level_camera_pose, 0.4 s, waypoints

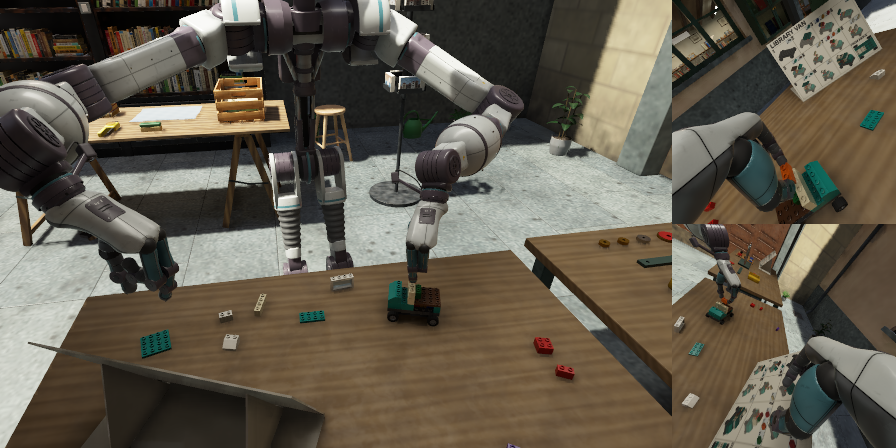R -302 403 482, 0 100 0, 96 0 -26, 26, tips 22 26 153, 22 90 155, 9 54 92. L 185 585 753, -1 100 0, 25 0 97, 12, tips 22 -36 152, 23 -81 154, 9 -56 79. Base. Camera 723, 0 52 86, 100 1 0
R424601371500600500596500474026t500500500i500500500m500500500 L546646438499600500525500597012t500500500i500500500m500500500 B500500500

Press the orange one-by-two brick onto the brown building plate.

R424601371500600500596500474025m500500499 L555652438500600500517500598000t504470489i505529489
